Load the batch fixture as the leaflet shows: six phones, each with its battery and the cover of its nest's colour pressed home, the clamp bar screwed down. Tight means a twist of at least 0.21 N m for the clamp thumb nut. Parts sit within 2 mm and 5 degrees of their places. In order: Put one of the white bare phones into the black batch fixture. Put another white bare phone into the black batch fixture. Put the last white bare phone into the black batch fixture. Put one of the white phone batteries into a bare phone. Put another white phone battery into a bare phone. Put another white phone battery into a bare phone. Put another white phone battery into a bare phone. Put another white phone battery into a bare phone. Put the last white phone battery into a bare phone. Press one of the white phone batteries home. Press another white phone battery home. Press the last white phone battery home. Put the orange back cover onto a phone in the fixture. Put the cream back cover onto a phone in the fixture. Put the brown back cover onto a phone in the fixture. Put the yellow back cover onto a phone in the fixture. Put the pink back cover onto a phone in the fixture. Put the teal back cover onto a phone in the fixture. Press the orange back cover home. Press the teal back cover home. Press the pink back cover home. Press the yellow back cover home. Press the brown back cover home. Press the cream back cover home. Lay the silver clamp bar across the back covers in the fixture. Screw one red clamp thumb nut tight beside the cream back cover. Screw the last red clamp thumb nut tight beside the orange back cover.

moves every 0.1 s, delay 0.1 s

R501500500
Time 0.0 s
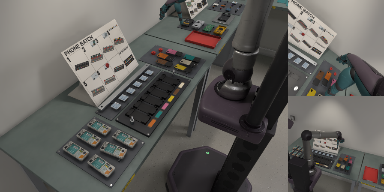C542 R535613525500600500414500552096t515488623i521606624m504606625r487607622l472604602e594540435

hold
Ri501500500r500489501l500498501
Ri502500500m501500500r500458494l502476507
Ri502500500m502500500r502437467l506446496
Rr503451448l507440468
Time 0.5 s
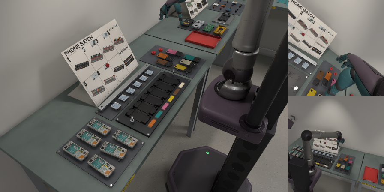C542 R535613525500600500414500552096t515488623i523605624m505606625r487575619l473588608e594540435

Rl505463455
Rl501490466
Rl500500486
Rr500500498l500502495
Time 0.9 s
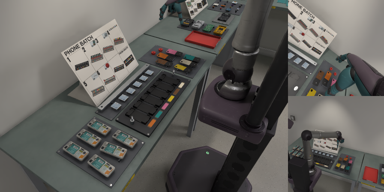C542 R535613525500600500414500552096t515488623i523606624m506606625r490540571l479538564e594540435

R500500497500499500500r500501496l500501497
R498501493500498500500t500501500i500499500m500499500
R495504485500495500500r500500498
R491508478500493500500i500498501r500500499
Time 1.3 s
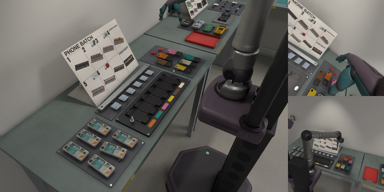C542 R535614524500600500414500551096t515488623i523605624m506606625r490540567l478539560e594540435

R488512468500490500500t500502501m500498500
R485515459500487500500t500503501i501498501m500497500
R484516453500484500500
R482516449500482500500t500502501
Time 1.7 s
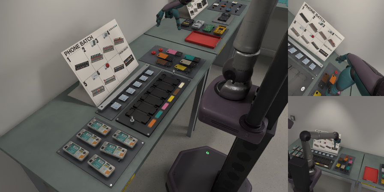C542 R531618514500600500408500540096t515491624i524603625m506603625r490540566l478539560e597540432

R481516449500482500500t500504501m500499500
R480516448500481500500t500509502i499497501m500496501r500500498l501500498
R479516447499482500500t500503500i500497500m500496500r499500500l501500500
R479517446499481501500t500501500m500496500r500500501
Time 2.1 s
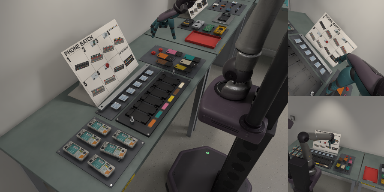C542 R524623497501600501402500520089t515497625i524601626m506600626r490540565l479539559e600540428

R479518446499482501500t500499499i500500499r500500501
R480517446500481501500m501498500
R481516445500482500500m501498500
R482516445500482500500t500500499i500507498m501500500
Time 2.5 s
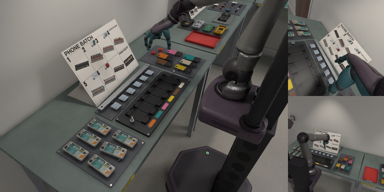C542 R517629479500600500400500499084t515497625i523595627m506597625r490540566l479539560e602540427

R481517444499482500500t500507501i500503499m500495500r500500499l500500499
R479518444499481500500t500504500i500502498m500496500
R479519444500481500500t500504501i500499500m499499500
R480519444500481500500t500511501m500496500r500500498l500500498
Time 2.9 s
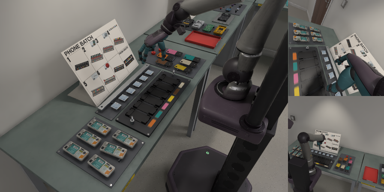C542 R510635460500600500402500478077t515501625i523595627m507593625r490540566l479539559e602540429

R481518446500482501500t500501500i501505498m500498500r500500501l500500501
R481517449499482501500t500498499i501500498m500497500r500500501l500500501
R480518451499482501500t500496499m500498500
R480519451499482500500t500500499i500498498m500497500
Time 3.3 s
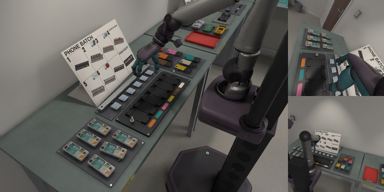C542 R504641443500600500409500459073t515504625i524593627m506590625r490540566l478539559e597540432

R479519448500482500500t500502500i500495499
R480518446500481500500t500503500i500498500m500497500
R480518444500481501500t500503500i500497500
R480518444499481501500t500501500i500501500
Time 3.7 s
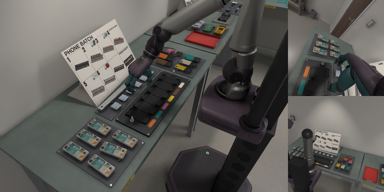C542 R496647426501600501420501440067t515506625i524589626m506587626r490540566l478539560e587541436

R480519445499482501500t500509500i500495500m500495499r500500498l501500499
R480517445499483500500t500503500i500497500m500497500r499500500l501500500
R480517447500484500500t500502500r500500501
R481518450500484500500t500500499i500501499m500499500r500500501
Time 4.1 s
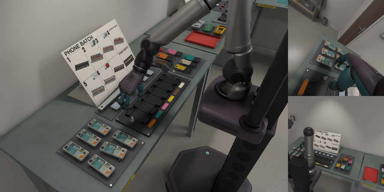C542 R489653407501600500434501425058t515511625i524586626m506583625r490540565l479539559e573543439

R483523455499486501500t500507499i500498499m500496499r500500499l500500499
R485530461499488501500t500501500i500497500m500499500r500501500l499500500
R489533470499492501500r500500501l500500501
R493534479r500500501l500500501
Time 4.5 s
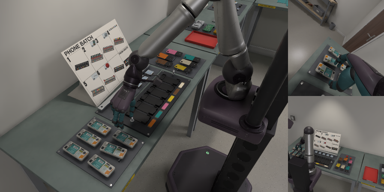C542 R483662393501600500446500416054t515514624i523584625m506581625r490540566l478539559e558549439

R497528488i500499500
R499522493t500499500
R500513497
hold
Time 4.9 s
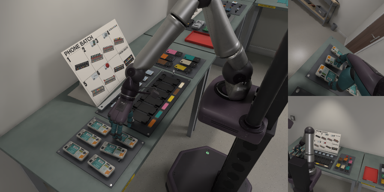C542 R482671388500600500448500414055t515512625i523582625m506582625r490540566l478539560e548555440

hold
R501500500
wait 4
R502498501
hold
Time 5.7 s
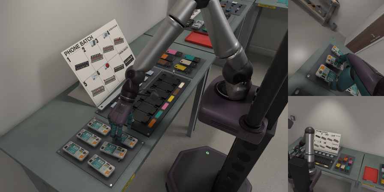C542 R481672388500600500448500414056t515512624i523582625m506582625r490540566l478539560e546556440

hold
hold
R502500500
R502503501
R502507501
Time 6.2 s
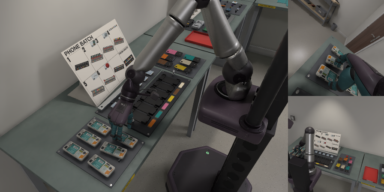C542 R482672388500600500448500414056t515512624i523582625m506582625r490540566l478539560e547556440

R502513502t500506500i500497500m500497500r500500499l501500499
R502517502t500503500l501500500
R502518501t500508499i500496499m500496499r500500499l500500499
R501517501t500499500i500499500m500499500r500500501l500500501
